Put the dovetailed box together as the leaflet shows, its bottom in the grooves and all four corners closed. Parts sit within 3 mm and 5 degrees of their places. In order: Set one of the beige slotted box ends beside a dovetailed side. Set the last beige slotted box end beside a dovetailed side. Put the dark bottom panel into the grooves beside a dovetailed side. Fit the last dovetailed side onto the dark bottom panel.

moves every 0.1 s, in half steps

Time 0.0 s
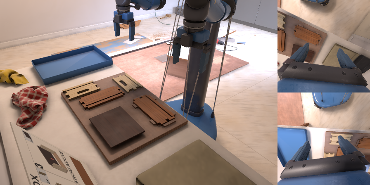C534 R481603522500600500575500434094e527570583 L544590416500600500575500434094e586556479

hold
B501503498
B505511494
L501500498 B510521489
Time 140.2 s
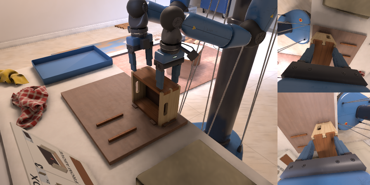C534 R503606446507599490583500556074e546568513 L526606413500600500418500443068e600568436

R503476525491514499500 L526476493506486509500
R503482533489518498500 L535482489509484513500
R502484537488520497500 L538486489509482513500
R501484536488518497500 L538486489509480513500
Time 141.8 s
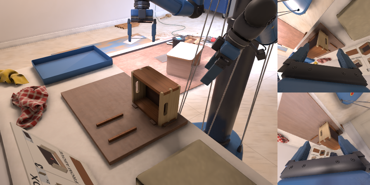C534 R503590479498588452600502500094e571570537 L557590402456589514465498406093e628570451

R501490529492514497500 L528488489508484510500
R501494520494510498500 L520492491505488508500
R501496513496506500500 L510494495502494504500
L504496498
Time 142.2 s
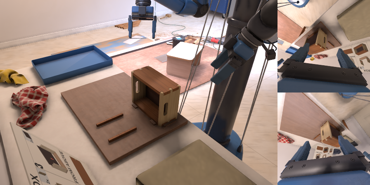C534 R503588484495585447600500491094e577569537 L561588400450585514474500403093e629569455

hold
hold
hold
hold
hold
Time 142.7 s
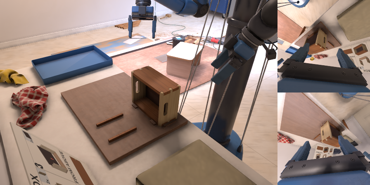C534 R503589484495585448600500491094e577569537 L561588400450585514474500403093e629569455

R500498500 L502502501
hold
hold
hold
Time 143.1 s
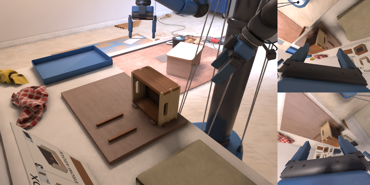C534 R503588484495585448600500491094e576569537 L561588400450585514474500403093e629569455

hold
hold
hold
hold
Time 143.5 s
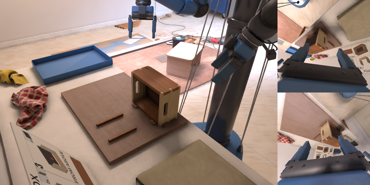C534 R503588484495585448600500491094e576569537 L561588400450585514474500403093e629569455

hold
hold
hold
hold
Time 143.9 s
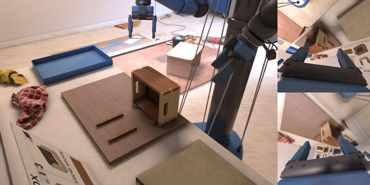C534 R503588484495585448600500491094e576569537 L561588400450585514474500403093e629569455

done
